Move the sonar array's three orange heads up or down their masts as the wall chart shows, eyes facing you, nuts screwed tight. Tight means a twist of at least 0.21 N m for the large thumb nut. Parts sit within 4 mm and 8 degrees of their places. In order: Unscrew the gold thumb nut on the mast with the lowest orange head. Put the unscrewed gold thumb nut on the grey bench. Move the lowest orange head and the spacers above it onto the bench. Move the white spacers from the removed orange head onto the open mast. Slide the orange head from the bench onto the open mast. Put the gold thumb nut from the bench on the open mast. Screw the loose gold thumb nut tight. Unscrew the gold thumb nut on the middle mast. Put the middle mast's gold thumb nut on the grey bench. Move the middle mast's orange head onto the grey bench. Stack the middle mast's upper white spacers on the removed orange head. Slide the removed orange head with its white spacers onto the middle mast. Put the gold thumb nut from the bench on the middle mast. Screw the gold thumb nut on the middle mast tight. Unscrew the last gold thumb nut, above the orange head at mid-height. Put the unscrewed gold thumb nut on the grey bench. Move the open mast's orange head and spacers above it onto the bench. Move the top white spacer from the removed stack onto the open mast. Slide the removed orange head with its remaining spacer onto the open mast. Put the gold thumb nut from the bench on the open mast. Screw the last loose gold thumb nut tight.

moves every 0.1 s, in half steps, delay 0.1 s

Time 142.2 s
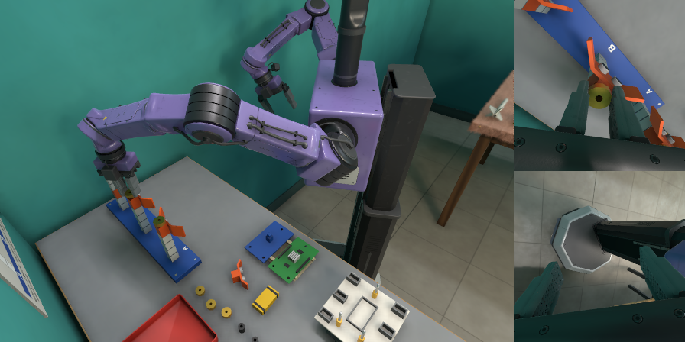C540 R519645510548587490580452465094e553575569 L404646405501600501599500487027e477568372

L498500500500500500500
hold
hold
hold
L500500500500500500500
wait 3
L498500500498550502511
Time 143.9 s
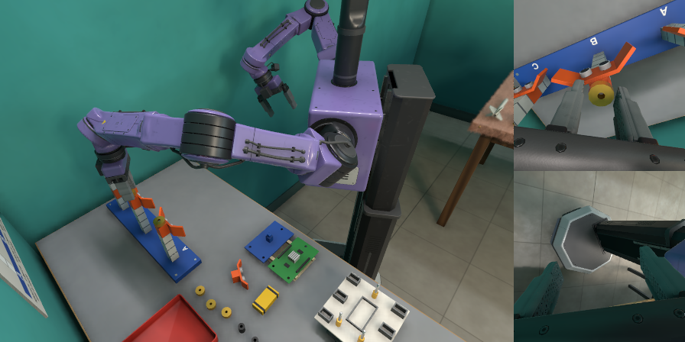C540 R519645510548587490580452465094e553575569 L403646405500600500512500401038e475576363

L500500500500642500500e492534480
L500500500500642500500
L500500500500644500500
L500500500500644500500e495532485
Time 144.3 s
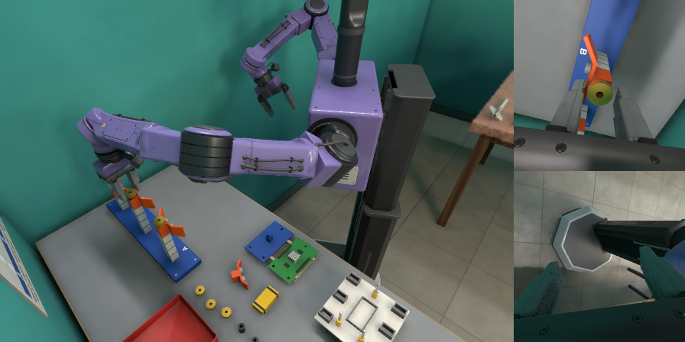C540 R519645510548587490580452465094e553575569 L403646405500600500432500427038e473581360

L500500500500644500500
L500500500500642502500
L500500500500642502500e496530487
L502500500500642500500
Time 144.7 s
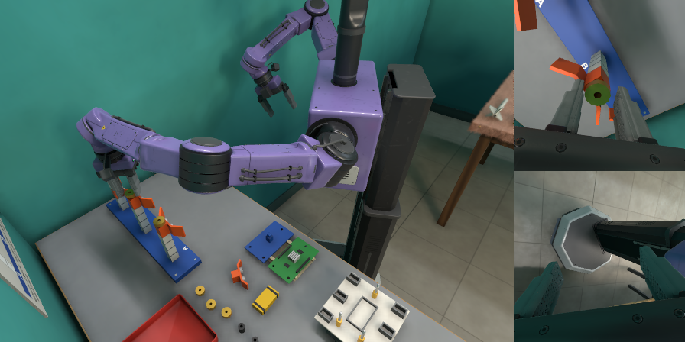C540 R519645510548587490580452465094e553575569 L403646404500600500400500505038e472587358

L500500500500644500500
L500500500500644500500e495532493
L500500500500644500500
L500500500500642500500
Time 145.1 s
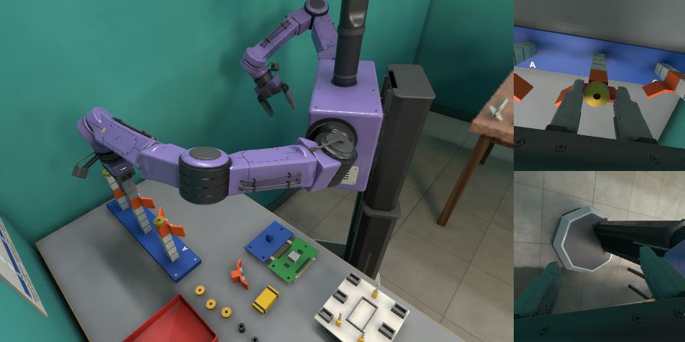C540 R519645510548587490580452465094e553575569 L403646405500600500439500579038e472591356

L500500500500626500462
L500500500500546500500
L500500500500454500500e502496498
L502500502500386500500
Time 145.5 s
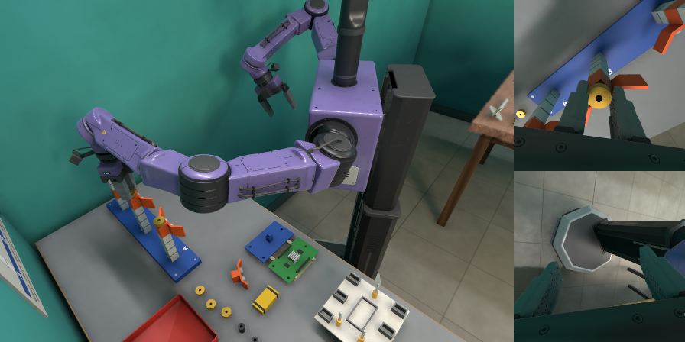C540 R519645510548587490580452465094e553575569 L403646404500600500506500600028e471595356

L502500502500362500500
L501500504500356500500e505474505
L501500504500354500500
L499500506500354500500
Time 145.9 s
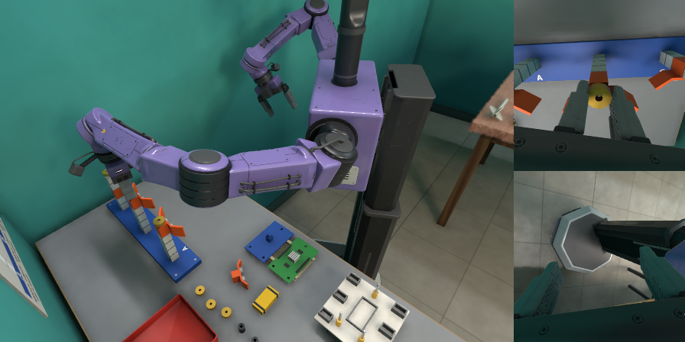C540 R519645509548587490580452465094e553575569 L403646404500600500438500578028e472591356

L499500506500354500500e504474509
L499500506500354502500
L497500507502354502500
L497500506502354502500
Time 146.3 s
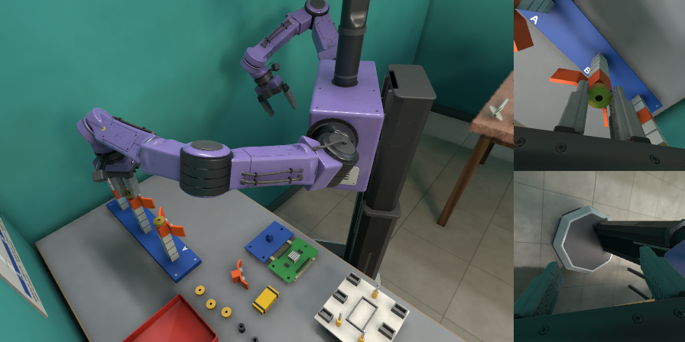C540 R519645509548587490580452465094e553575569 L403646404500600499400500503028e472587357

L497500504502354500500e503472515
L497500504502354500500
L495500503502354500500
L495500503502356500500e506470520
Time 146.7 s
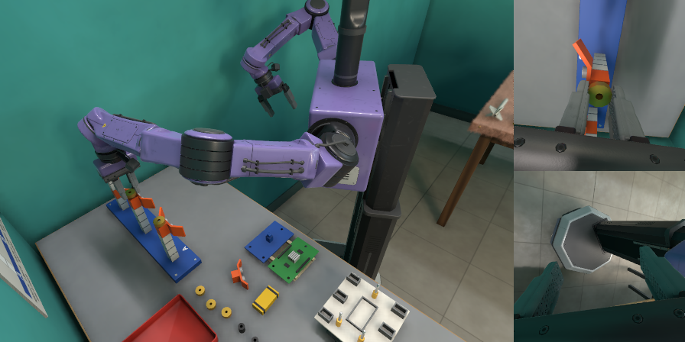C540 R519645510548587490580452465094e553575569 L404646404500600500433500425027e474581360

L495500503500356500500
L495500503500354500500e508470524
L495500503500354502500
L495500503500354502500e509468526
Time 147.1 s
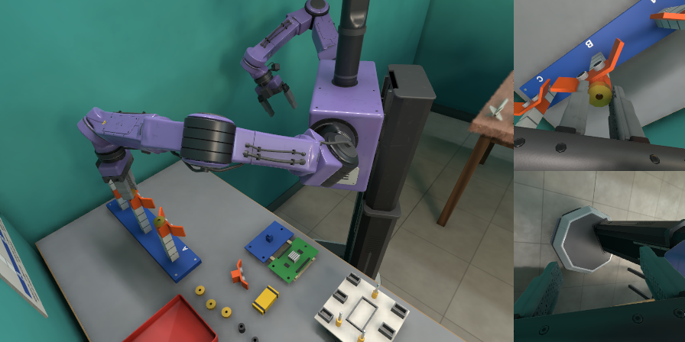C540 R519645510548587490580452465094e553575569 L404646404501600500513500401027e475576364

L495498503500354502500
L495496503500354502500
L497494504500362502500e510472532
L497494504502404502500
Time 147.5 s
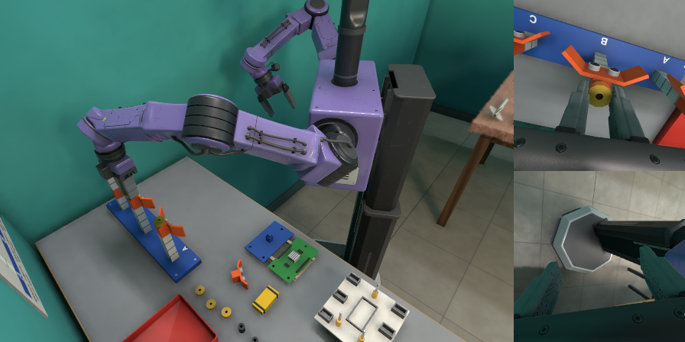C540 R519645510548587490580452465094e553575569 L403646404501600499585499447027e476570369

L497496504502450502500
hold
hold
hold
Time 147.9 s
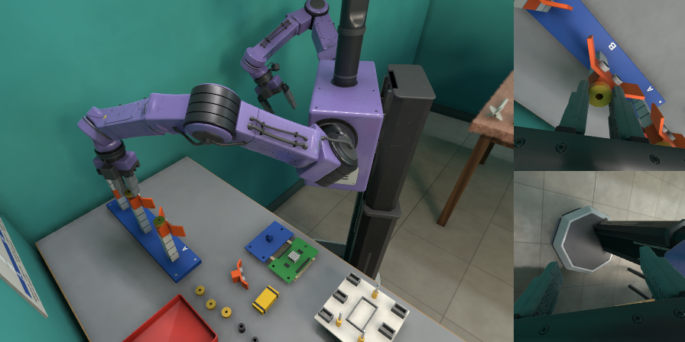C540 R519645509548587490580452465094e553575569 L403645404500600500599500486027e477568372

L501482506500504500500
L506470511502514500500
L527468532502542500500
L549482550500576500500
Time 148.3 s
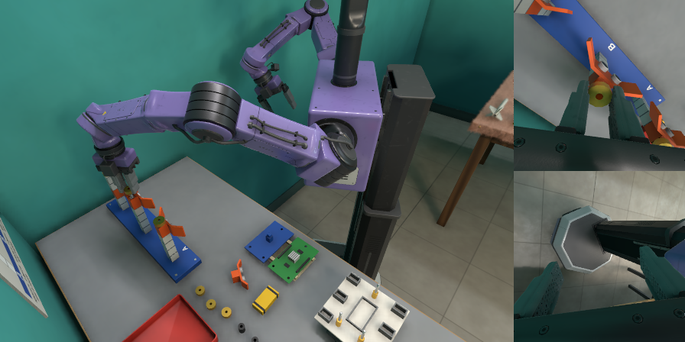C540 R519645510548587490580452465094e553575569 L404642406500600500598500482027e478567372

L572494571500608500500e514488480
L579502578500626500500e508498479
L575518575500632498500e498512477
L563538565500634498500e485528481
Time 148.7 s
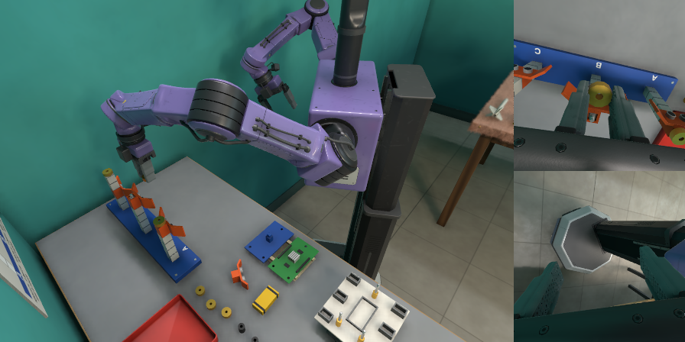C540 R519645510548587490580452465094e553575569 L416641417499600500568500426027e480565369

L546572545500632498500e473546483
L529600528500628500500e465564483
L514624513500624500500e460578484
L505632505500620500500e460586486
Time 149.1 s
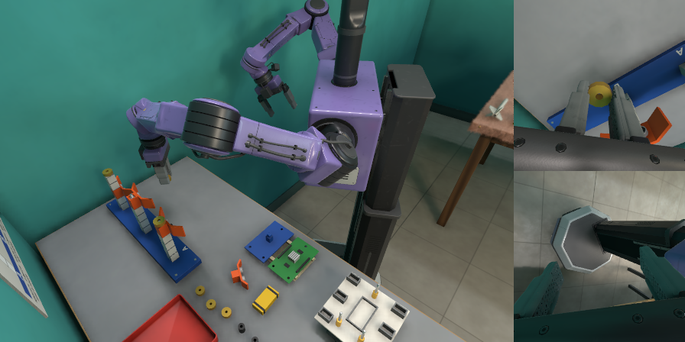C540 R519645510548587490580452465094e553575569 L423654425500600500495500400027e477571366

L500636500502610500500e463588493
L500632500502596500500e470582498
L500616500502564502500e477570504
L500592498e482552509
